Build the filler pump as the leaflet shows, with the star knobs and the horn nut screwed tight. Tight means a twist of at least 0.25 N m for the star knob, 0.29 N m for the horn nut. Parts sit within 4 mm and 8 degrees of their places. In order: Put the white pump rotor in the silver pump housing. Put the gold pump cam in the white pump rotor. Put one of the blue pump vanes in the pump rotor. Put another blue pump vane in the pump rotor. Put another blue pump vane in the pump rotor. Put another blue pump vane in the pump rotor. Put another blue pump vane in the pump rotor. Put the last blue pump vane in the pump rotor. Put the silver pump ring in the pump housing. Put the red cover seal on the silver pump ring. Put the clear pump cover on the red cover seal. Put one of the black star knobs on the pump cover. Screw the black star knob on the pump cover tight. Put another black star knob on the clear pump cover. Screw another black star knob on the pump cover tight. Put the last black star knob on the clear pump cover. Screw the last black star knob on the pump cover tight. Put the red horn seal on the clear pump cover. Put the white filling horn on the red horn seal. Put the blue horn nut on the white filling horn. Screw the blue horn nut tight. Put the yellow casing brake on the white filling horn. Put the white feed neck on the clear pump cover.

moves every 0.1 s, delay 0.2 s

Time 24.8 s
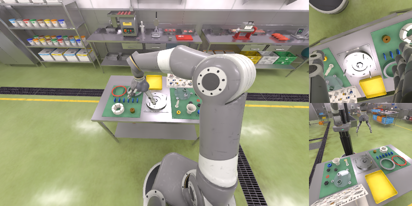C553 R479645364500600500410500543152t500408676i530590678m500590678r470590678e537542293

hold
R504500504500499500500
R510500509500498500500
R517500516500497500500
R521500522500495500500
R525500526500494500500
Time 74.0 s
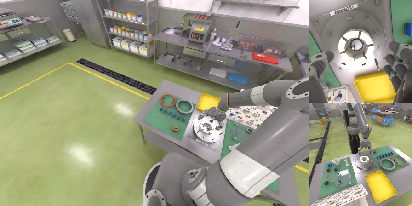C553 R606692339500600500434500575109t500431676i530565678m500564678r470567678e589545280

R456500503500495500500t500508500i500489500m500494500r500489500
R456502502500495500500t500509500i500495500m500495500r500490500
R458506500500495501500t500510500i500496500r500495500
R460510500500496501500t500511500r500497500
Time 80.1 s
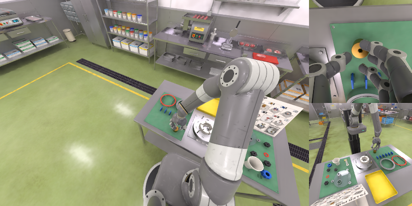C553 R548711340500600500419500558033t500469675i530507678m500525678r470507678e563551303

Rt500505500m500495500
Rt500505500m500495500
Rt500505500m500495500
Rt500505500m500495500
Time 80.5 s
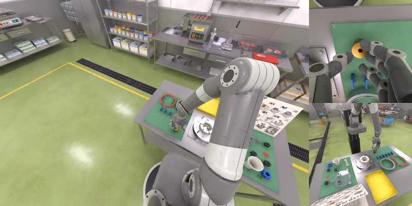C553 R548711340500600500419500558022t500473676i530507678m500519678r470507678e563551303

Rt500505500m500495500
Rt500505500m500495500
Rt500505500m500495500
Rt500505500m500494500
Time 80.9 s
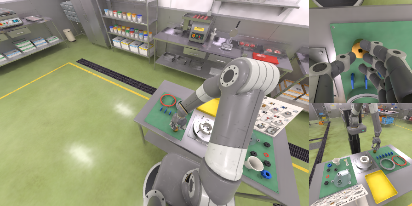C553 R548711340500600500419500558012t500478676i530507678m500514678r470507678e563551303

Rt500501500i500509500m500505500r500510500
Rt500491500i500516500m500515500r500516500
Rt500482500i500517499m500516499r500517499
Rt500475500i500520500m500519500r500520500
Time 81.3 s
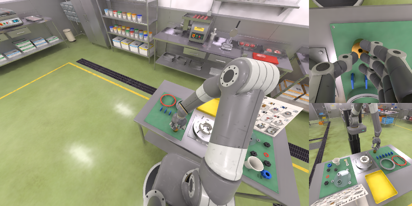C553 R548711340500600500419500558006t500483676i530511678m500512678r470511678e563551303

Rt500479500i500524500m500520500r500524500
Rm500518501
Rm500511500
hold
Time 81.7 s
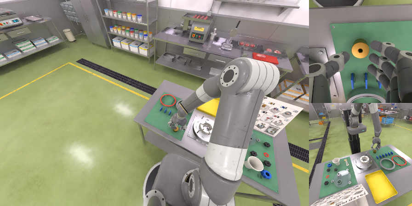C553 R548711340500600500419500558053t500459676i530537678m500536678r470537678e563551303

Ri500501500
Rt500499500
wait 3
R500502499
R499505499
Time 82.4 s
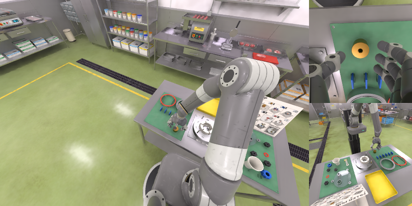C553 R548711340500600500419500558065t500455676i530544678m500543678r470544678e563551303

R499508499
R500511500
R500512500
R500512500
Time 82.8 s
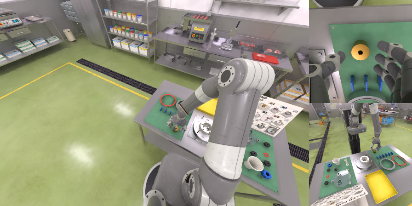C553 R548715339500600500419500558065t500455676i530544678m500543678r470544678e562554306

R500511500
R500510500
R500509500
R500507500
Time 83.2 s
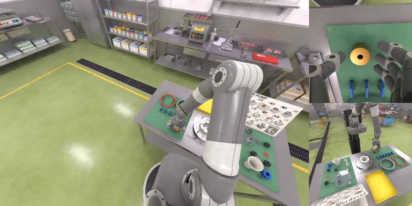C553 R548720339500600500419500558065t500455676i530544678m500543678r470544678e560557309

R500504500
hold
hold
hold
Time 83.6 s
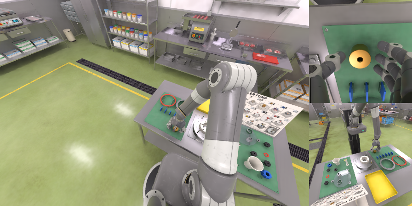C553 R548722339500600500419500558065t500455676i530544678m500543678r470544678e560559311

hold
Rt500505500i500495500m500495500r500495500
hold
Rt500505500i500495500m500495500
Rt500505500i500495500m500495500r500495500
Rt500505500i500495500m500495500
Rt500505500i500495500m500494500r500495500
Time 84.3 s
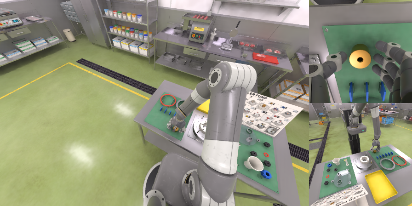C553 R548722339500600500419500558056t500459676i530539678m500539678r470539678e559559311

Rt500505500i500495500m500494500r500496500
Rt500506500i500495500m500494500r500496500
Ri500495500m500499499r500496500
Rt500500499i500495500m500500499r500496500
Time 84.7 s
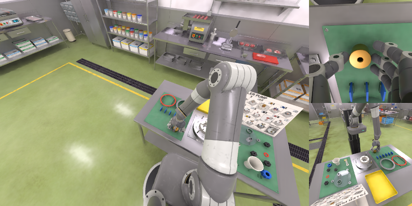C553 R548722339500600500419500558045t500464676i530533678m500533679r470534678e559559311

Ri500495500r500496500
Ri500495500r500496500
Ri500495500r500496500
Ri500495500r500496500
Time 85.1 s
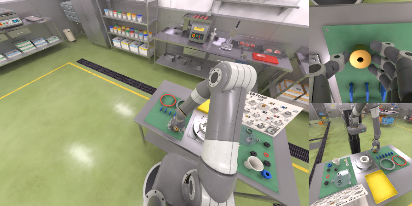C553 R548722339500600500419500558045t500464676i530527678m500533678r470529678e559559311

Rt500499500i500495500r500496500
Ri500495500r500496500
Ri500495500r500496500
Ri500495500r500496500
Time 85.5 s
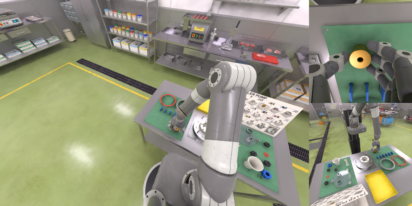C553 R548722339500600500419500558046t500464676i530521678m500533678r470524678e559559311

Ri500495500r500496500
Ri500495500r500496500
Ri500495500r500496500
Ri500495500r500496500
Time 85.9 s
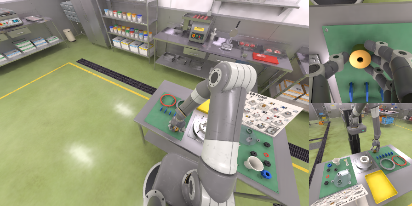C553 R548722339500600500419500558046t500463676i530515678m500533678r470520678e559559311

Ri500495500r500496500
Ri500495500r500496500
Rt500505499i500498499m500498500r500498499
Rt500512497i500495497m500494499r500495498
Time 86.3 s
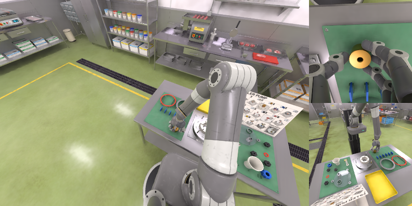C553 R548722339500600500419500558046t500463676i530509678m500533678r470516678e560559311

Rt500519495i500492496m500490498r500492497
Ri500492496r500491496
Rt500518495m500488497r500490496
Ri500496499r500490496
Rm500487497
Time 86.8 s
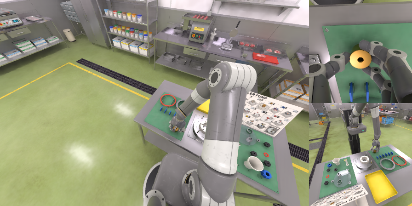C553 R548722339500600500419500558041t500467675i530504676m500532678r470514677e560559311

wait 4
R500495500
R500490500
R500485499
R500481499
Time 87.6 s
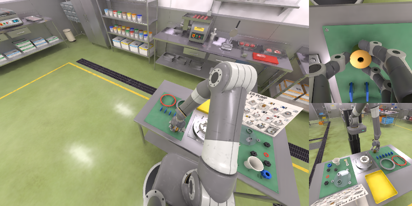C553 R548721339500600500419500558041t500467675i530504676m500532678r470514677e560558310

R500478500i500498499r500491497
R501479501
R500483501
R500488500
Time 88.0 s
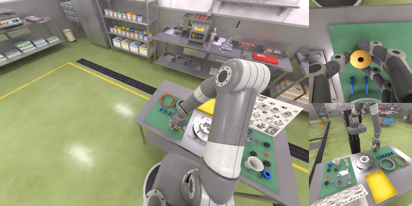C553 R548713339500600500419500558041t500467675i530505677m500533678r470514677e562552303

R500493500
hold
hold
R504491500
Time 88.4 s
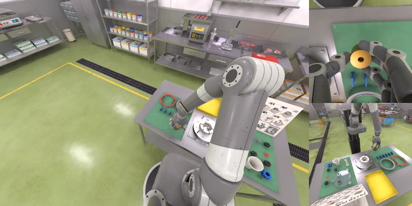C553 R548709339500600500419500558041t500468675i530505677m500533678r470514678e563550301

R509483500
R514475501500501500500
R517471502500502500500
R521470502500502500500t500517495i500498500m500485496
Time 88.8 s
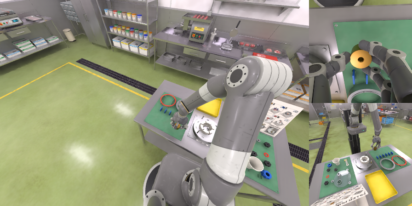C553 R551704339500600500419500558041t500468675i530505677m500533678r470514678e566546296

R525472500500502500500
R531480499500503500500
R537489498500503500500
R541497498500503500500
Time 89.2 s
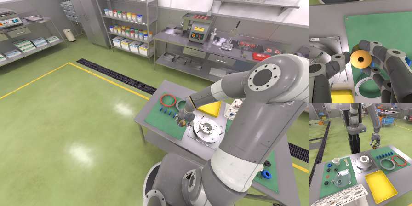C553 R561692340500600500421500561041t500468675i530505677m500533678r470514678e571541285

R544499498500503500500
R544500498500503500500
R544499498500503500500
R544499498500503499500
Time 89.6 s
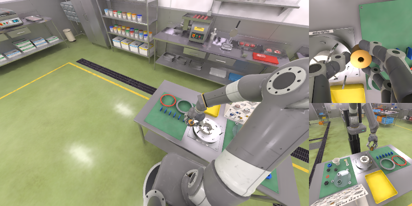C553 R579691339500600500424500565041t500468675i530505677m500533678r470514678e579542282

R545498498500503499500
R543497498500503500500
R542497498500503500500
R540500498500503499500
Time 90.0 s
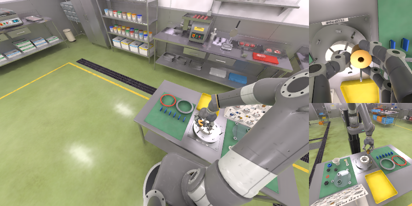C553 R599691338500600500427500568041t500468675i530505677m500533678r470514678e588544279

R535506499500502499500
R524513500500502499500
R514518499
R505519499i500499500
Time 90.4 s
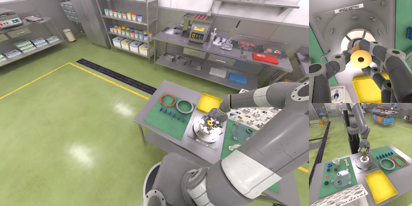C553 R615694337500600500429500571041t500468675i530505677m500533678r470514678e595549279

R500516500
R499509500
hold
hold
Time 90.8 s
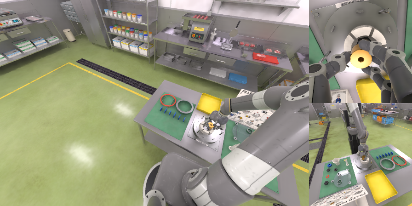C553 R617702337500600500430501571041t500468675i530505678m500533678r470514678e598553283

hold
R500500499
R500501498
R499502498
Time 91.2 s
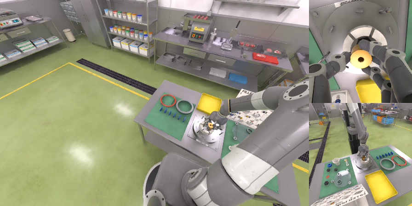C553 R617702337501600500430501571041t500468675i530505678m500533678r470514678e598553283

R499503499
R499503499
R500503499
R500503499
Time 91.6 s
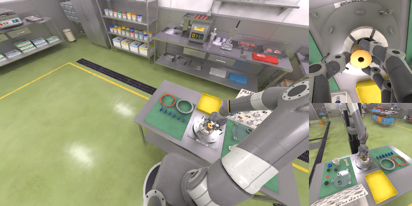C553 R617704336501600500430501571041t500468675i530505678m500533678r470514678e598554284

R500502500
R501502500
R501502500
R500502499
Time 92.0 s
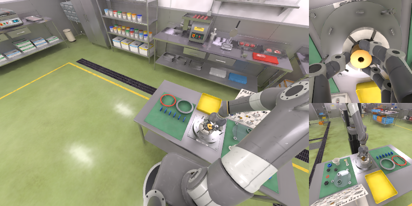C553 R617706336501600500430501571041t500468675i530505678m500533678r470514678e599555285

R500502499i500500499m500484495
hold
R500501499500500501500
hold
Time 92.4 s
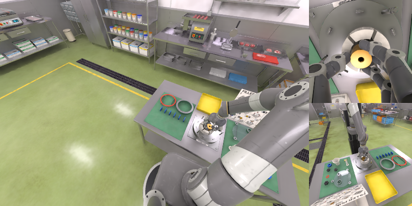C553 R617707337501600500430501571041t500468675i530505677m500533678r470514678e599555285

hold
Rt500514496i500501501m500487496r500493498
R500500499t500509498i500502502m500489497r500496499
Rt500506499m500491498r500497499
